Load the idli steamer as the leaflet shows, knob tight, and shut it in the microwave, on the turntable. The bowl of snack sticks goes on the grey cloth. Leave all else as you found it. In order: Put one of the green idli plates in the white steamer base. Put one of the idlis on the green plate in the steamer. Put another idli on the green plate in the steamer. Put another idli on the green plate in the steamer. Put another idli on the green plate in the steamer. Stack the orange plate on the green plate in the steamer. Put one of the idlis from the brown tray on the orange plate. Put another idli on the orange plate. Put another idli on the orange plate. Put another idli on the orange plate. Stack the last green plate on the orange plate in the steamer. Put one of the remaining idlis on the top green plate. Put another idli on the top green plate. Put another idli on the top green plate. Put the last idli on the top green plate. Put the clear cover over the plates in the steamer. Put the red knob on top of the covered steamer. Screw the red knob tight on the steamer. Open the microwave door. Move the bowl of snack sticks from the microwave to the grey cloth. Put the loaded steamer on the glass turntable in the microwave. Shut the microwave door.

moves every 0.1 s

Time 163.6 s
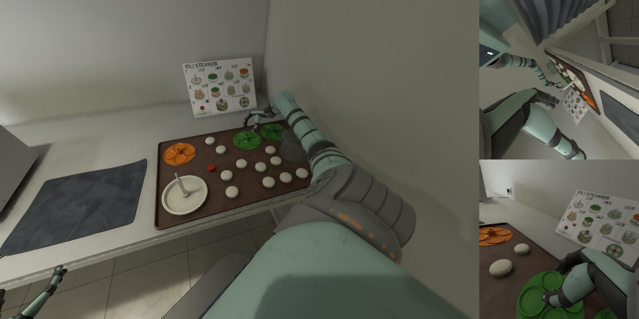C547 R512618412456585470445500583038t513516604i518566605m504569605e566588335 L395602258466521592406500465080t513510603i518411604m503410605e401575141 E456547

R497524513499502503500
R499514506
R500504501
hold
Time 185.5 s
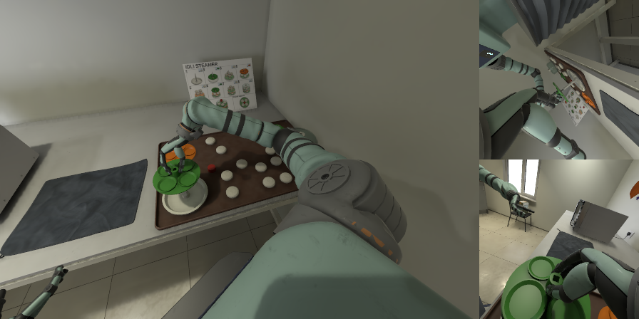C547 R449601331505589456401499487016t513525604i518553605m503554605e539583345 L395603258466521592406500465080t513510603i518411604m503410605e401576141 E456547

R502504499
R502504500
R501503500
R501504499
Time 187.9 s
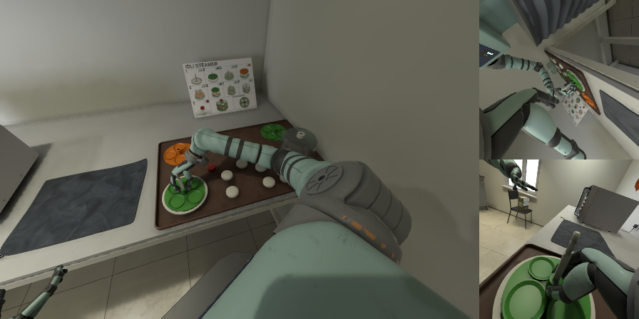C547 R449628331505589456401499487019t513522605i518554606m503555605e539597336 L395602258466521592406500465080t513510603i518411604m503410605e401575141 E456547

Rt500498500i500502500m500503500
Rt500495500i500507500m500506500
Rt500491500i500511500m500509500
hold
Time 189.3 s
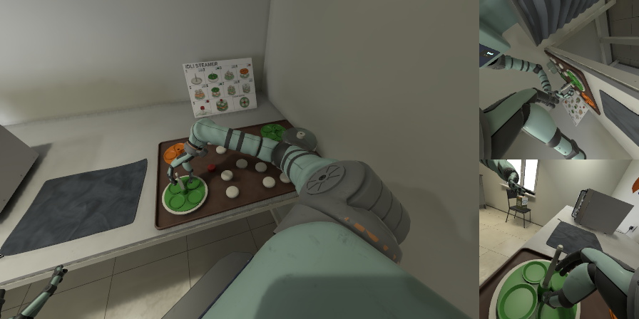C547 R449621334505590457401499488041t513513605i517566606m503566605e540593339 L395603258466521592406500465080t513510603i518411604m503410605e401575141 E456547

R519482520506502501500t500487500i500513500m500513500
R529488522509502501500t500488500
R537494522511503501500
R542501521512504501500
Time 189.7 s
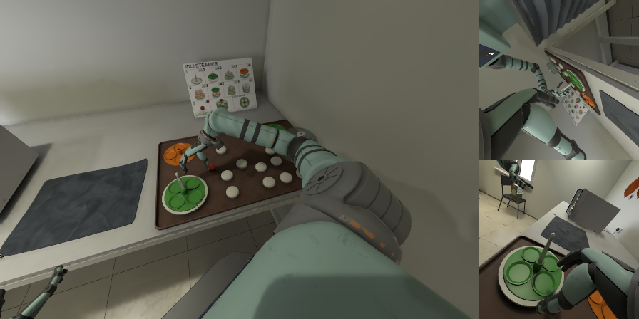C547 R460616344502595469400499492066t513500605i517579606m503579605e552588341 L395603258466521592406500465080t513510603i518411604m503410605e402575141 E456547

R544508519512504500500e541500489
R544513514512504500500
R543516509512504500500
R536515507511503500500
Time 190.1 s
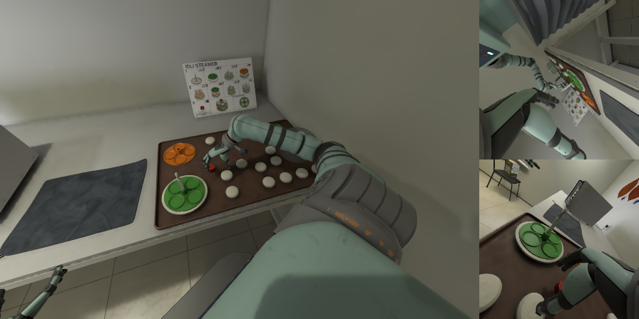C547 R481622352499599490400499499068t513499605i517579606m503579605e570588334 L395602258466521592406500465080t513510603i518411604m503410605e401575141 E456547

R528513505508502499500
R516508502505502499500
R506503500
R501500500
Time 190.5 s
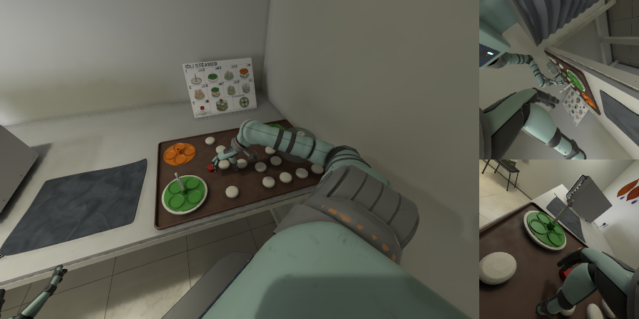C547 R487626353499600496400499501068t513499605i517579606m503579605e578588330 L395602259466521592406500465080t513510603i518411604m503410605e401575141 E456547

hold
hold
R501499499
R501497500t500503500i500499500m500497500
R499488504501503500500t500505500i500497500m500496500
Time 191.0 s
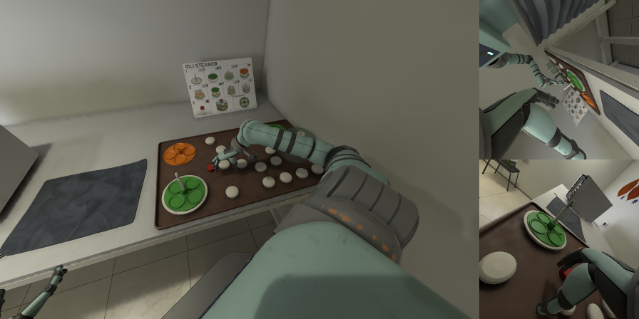C547 R487626353500600496400500501067t513499605i517579606m503579605e578588330 L395602258466521592406500465080t513510603i518411604m503410605e401575141 E456547

R496481511501506500500
R494486521502511500500i500497500
R494495529503515500500t500504500i500499500m500498500e490502505
R495506527502514500500t500501500m501500500e489509501
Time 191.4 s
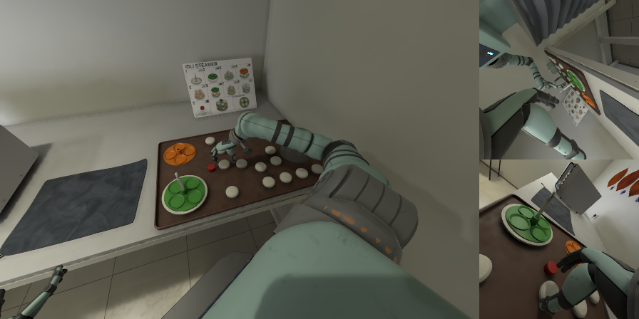C547 R485621362500600499401500516059t513504605i517576606m503575605e575586333 L395602259466521592406500465080t513510603i518411604m503410605e401575141 E456547

R496513519502511499500i500499500
R498511510502507499500t500499500m500501500
R500505502
R501500500501501500500
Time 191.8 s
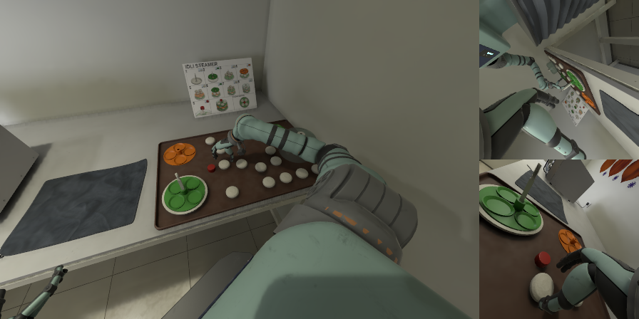C547 R484626367501600500404501527058t513504605i517575606m504575605e572589332 L395603258466521592406500465080t513510603i518411604m503410605e401575141 E456547

hold
R501499499
hold
hold
hold
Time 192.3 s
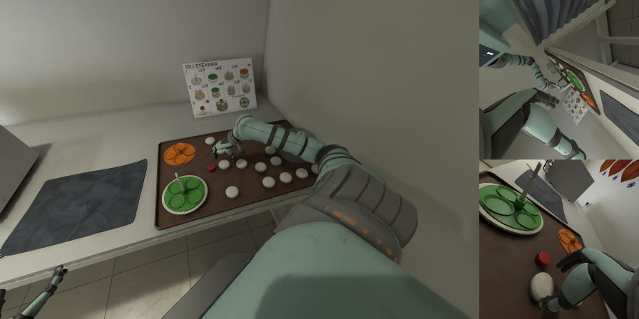C547 R484626368501600501404500528058t513504605i517575606m503575605e572589332 L395603259466521592406500465080t513510603i518411604m503410605e401575141 E456547

hold
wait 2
R500511499
R500522499500500501500
R500519499
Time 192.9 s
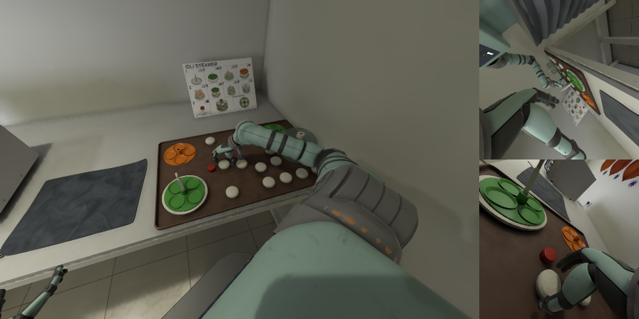C547 R484632367500600501404500528058t513504605i517575606m503575605e572592331 L395603259466521592406500465080t513510603i518411604m503410605e401575141 E456547

R501513500
hold
R501501499
R501499499
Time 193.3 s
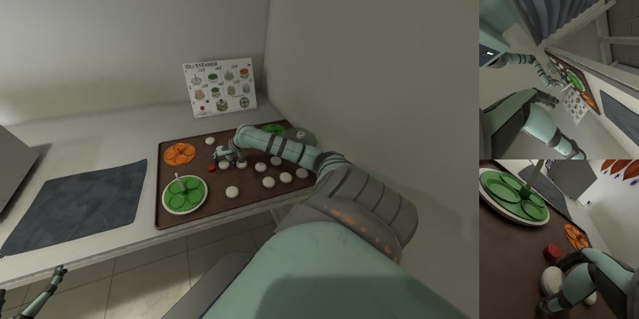C547 R484635368500600501404500528058t513504605i517575606m503575605e572594329 L395603259466521592406500465080t513510603i518411604m503410605e401575141 E456547

Rt500505500i500496500m500494500
Rt500511500i500491500m500489500
Ri500490500m500489500
Rt500504500i500497500m500495500
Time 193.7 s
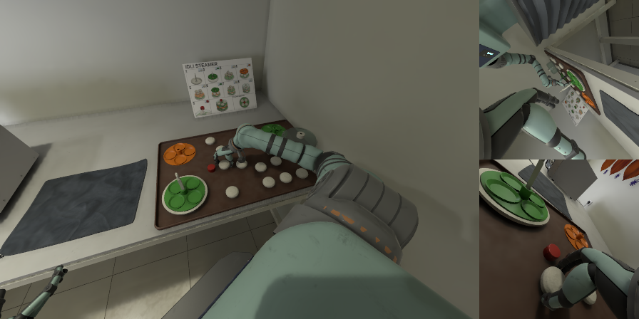C547 R484635368500600501404500528045t513510605i517568606m503568606e572594329 L395603259466521592406500465080t513510603i518411604m503410605e401575141 E456547

Rt500501500m500499500
Rt500507499i500498499m500498499
Rt501512499i500494499m500497499
Rt501513498i500493499m500496499
Rt500513498i500492499m500494499
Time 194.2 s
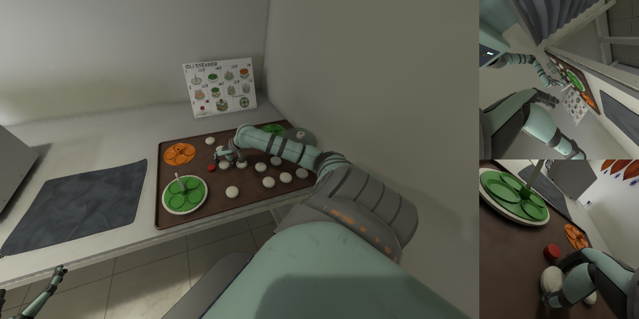C547 R484635368500600501404500528044t513511605i518568605m503568605e572594329 L395603259466521592406500465080t513510603i518411604m503410605e401575141 E456547

hold
hold
R499487498m501494499
R496477495
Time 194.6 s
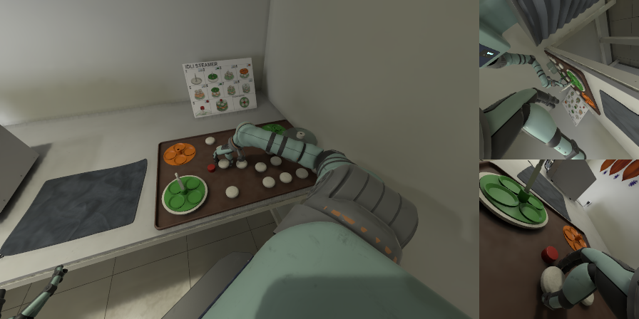C547 R484633367500600501404500528043t513511604i518567605m503568605e572593330 L395603258466521592406500465080t513510603i518411604m503410605e401575141 E456547

R487474487
R477475479500501500500e487498508
R470482471e479505507
R464491465e473510506
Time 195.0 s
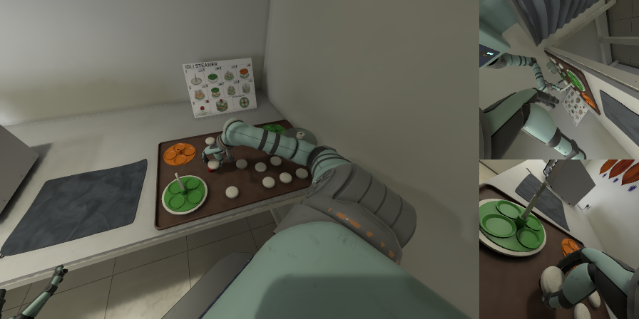C547 R474624359500600501404500529043t513511604i518567605m504567605e566592333 L395603259466521592406500465080t513510603i518411604m503410605e401576141 E456547

R461495463e467513505
R461494465500501500500e463512503
R467495471
R475496478
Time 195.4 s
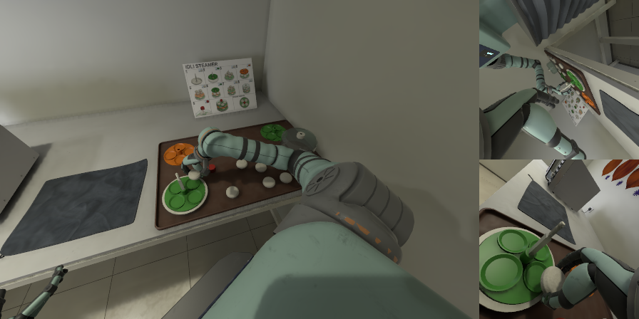C547 R456622343501600501405500530043t513511604i518567605m504567605e551597335 L395603259466521592406500465080t513510603i518411604m503410605e401576141 E456547

R486498487
R495499494
hold
R502499499500500501500
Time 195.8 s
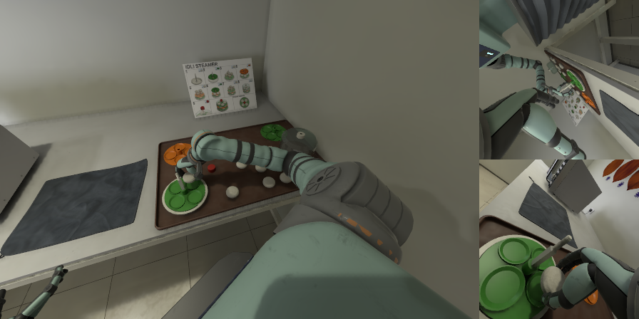C547 R453622341500600501405500530043t513511604i518567605m504567605e547598335 L395603258466521592406500465080t513510603i518411604m503410605e401576141 E456547

hold
R501498500t502513499
hold
hold
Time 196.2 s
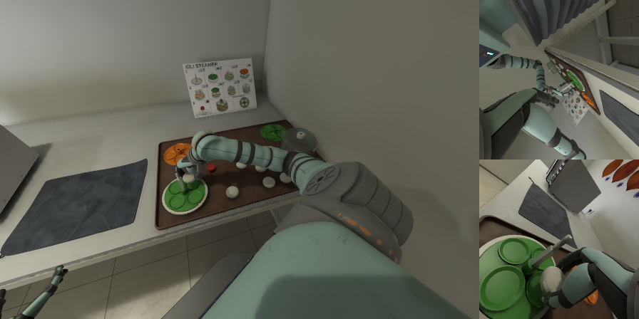C547 R453622341500600501405500530043t514511605i518567605m504567605e547598335 L395603259466521592406500465080t513510603i518411604m503410605e401576141 E456547

R502507499
R503515499
R503514499
R502509499t500510499i500494500m500496499
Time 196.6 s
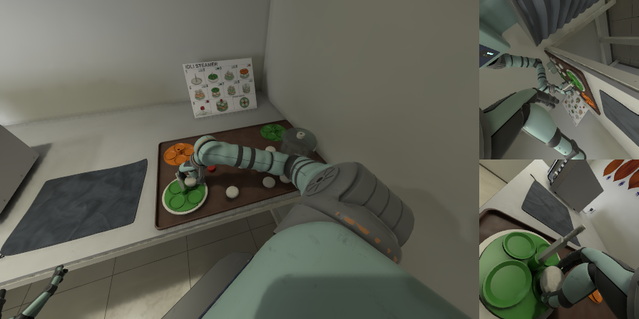C547 R454628340500600501405500530043t514511605i518567605m504567605e548600333 L395603259466521592406500465080t513510603i518411604m503410605e401576141 E456547

R501504500t500503500i500498500m500499500
R501501499t500499500i500501500m500501500
R501500499t500499500i500501500m500501500
Rt500498500i500502500m500502500
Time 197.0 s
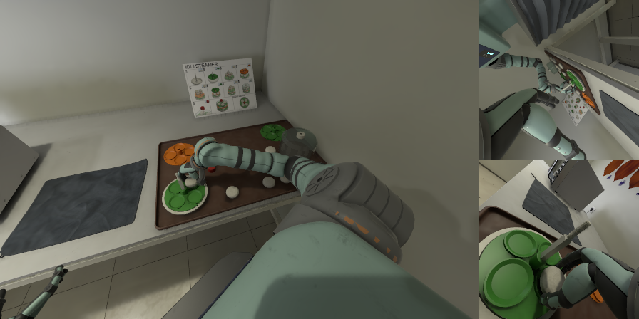C547 R454629340500600501405500530047t514509605i518569605m503569605e548601332 L395603259466521592406500465080t513510603i518411604m503410605e401576141 E456547

Rt500498500i500502500m500503500
Rt500494500i500505500m500506500
Ri500506500m500506500
Rt499496500
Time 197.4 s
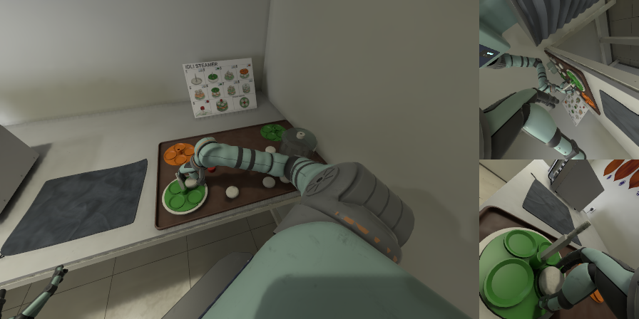C547 R454629340500600501405500530058t514504605i518574605m503575605e548601332 L395603259466521592406500465080t513510603i518411604m503410605e401576141 E456547

hold
hold
R501497499
R501490500
R502482500
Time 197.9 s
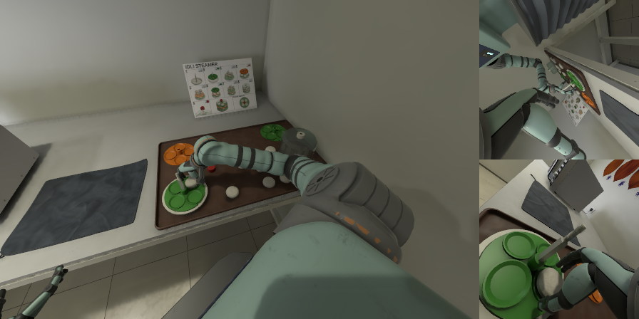C547 R454627340500600501405500530060t513503605i518576605m503576605e548600333 L395603259466521592406500465080t513510603i518411604m503410605e401576141 E456547

R508480499500498500500
R515482498500494500500t500497500i500504500m500504500
R525484496500490500500t500496500
R533485495499487500500e532487502
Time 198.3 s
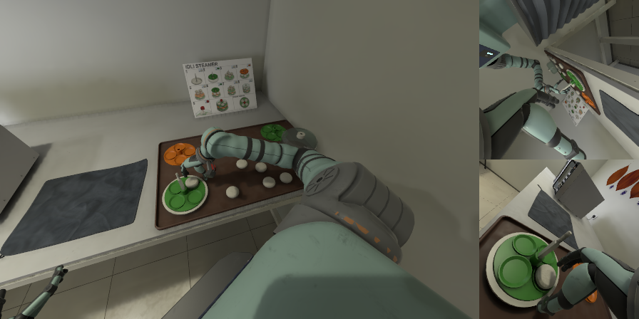C547 R460620339500600502402499521065t513501605i518579605m503578605e555595336 L395603259466521592406500465080t513510603i518411604m503410605e402576141 E456547

R537487495499484500500e535485499
R537489494499483499500e536482498
R537491493499484499500e535481495
R537494492499484500500e535484491
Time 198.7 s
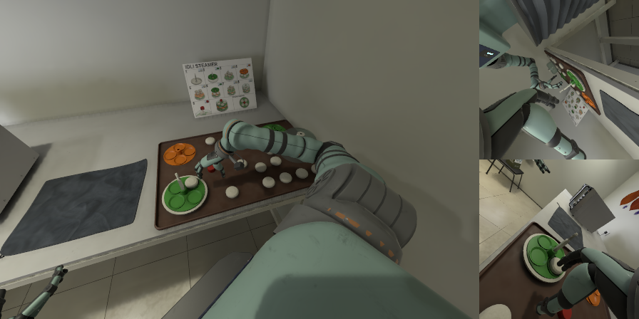C547 R478615336499600501400500494068t513499605i518579605m503579605e570588334 L395603259466521592406500465080t513510603i518411604m503410605e401576141 E456547

R536498491500484500500e533487488
R534503490500484499500e528488488
R530510490499483499500e522495487
R524517491499484499500
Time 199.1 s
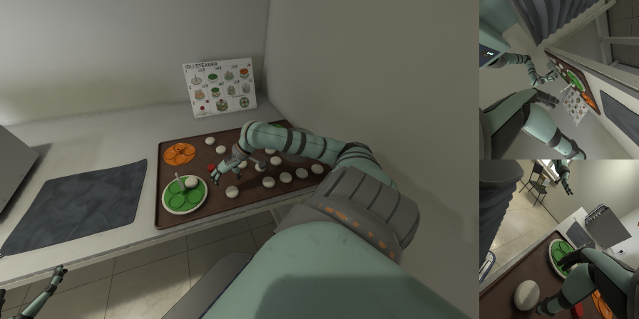C547 R490617333499600501404500472068t513499605i518579605m503579605e583584328 L395602259466521592406500465080t513510603i518411604m503410605e401575141 E456547

R514520495499487499500
R505519498500490499500
R501512500500493499500
R500504500
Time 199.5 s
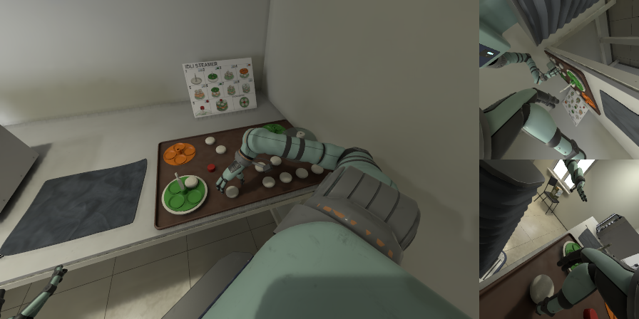C547 R494625331500600500410500457068t513499605i518579605m503579605e584587326 L395602259466521592406500465080t513510603i518411604m503410605e401575141 E456547

R500500500
hold
hold
R501511502
R501522503501500501500t500501500i500497500m500497500
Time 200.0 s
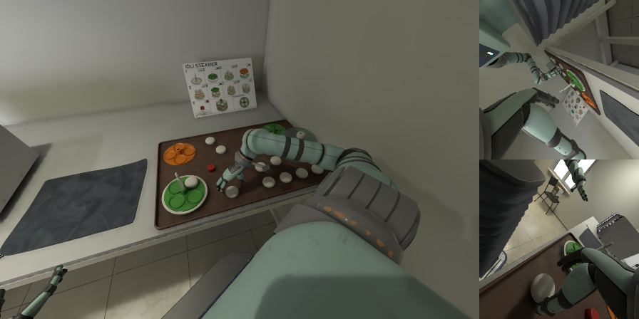C547 R494626332500600500410500457068t513499605i518579605m503579605e583588325 L395602259466521592406500465080t513510603i518411604m503410605e401575141 E456547

R501521502i500499500m500499500
R501515500t500506501i499496501m500498500
R500507499t500503500i500498500m500498500
Ri500498500m500499500
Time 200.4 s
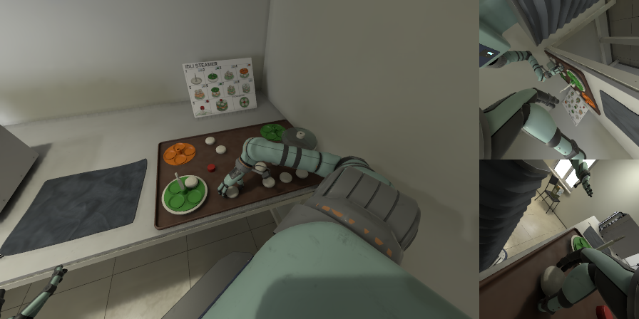C547 R494635332500600501410500457061t513503605i518576606m503577605e583592322 L395602259466521592406500465080t513510603i518411604m503410605e401575141 E456547

Rt500505500i500496500m500498500
Rt500501500i500498500m500497500
Rt500506500i500493500m500491500
Rt500508500i500490500m500488500
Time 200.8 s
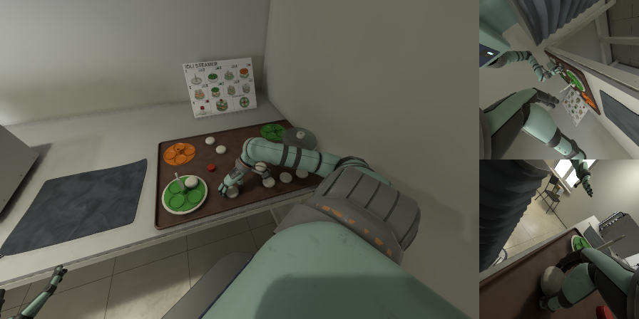C547 R494635332500600501410500457051t513507605i518571606m503571605e583592322 L395602259466521592406500465080t513510603i518411604m503410605e401575141 E456547

Rt500508500m500495500
Rt500502500i500500499m500495500
Ri500498499m500499499
Rt500506499i500495499m500498499
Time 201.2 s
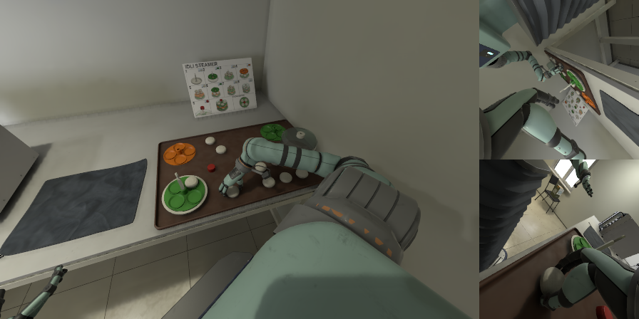C547 R494635332500600501410500457046t513508605i518568605m503566605e583592322 L395602259466521592406500465080t513510603i518411604m503410605e401575141 E456547

Rt500511498i500492499m500497499
Rt500511499
Rt501512498i499491499m500494499
Rt501512499i499490499
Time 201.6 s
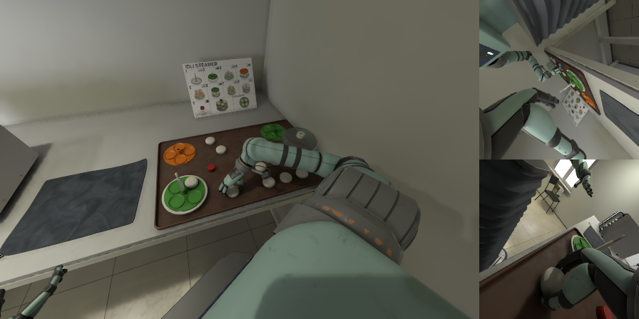C547 R494635332500600501410500457043t513510604i518566605m503566605e583592322 L395602259466521592406500465080t513510603i518411604m503410605e401575141 E456547

hold
Rt501513499
R500497500
R499489501500499500500e498497504
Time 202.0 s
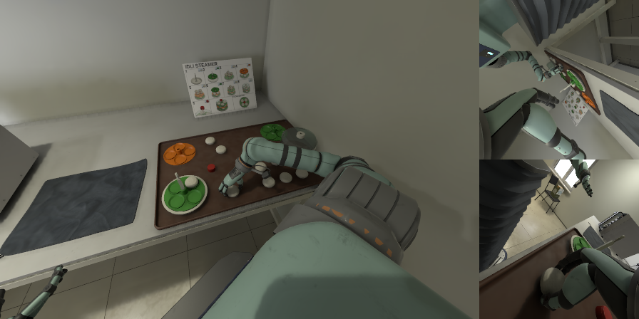C547 R494635332500600501410500457043t513509605i518565605m503565605e583592323 L395602259466521592406500465080t513510603i518411604m503410605e401575141 E456547

R495480502500498500500e494493510
R482477505500494500500e481493520
R469479508500489500500e465496527
R461484505499486500500e454501526
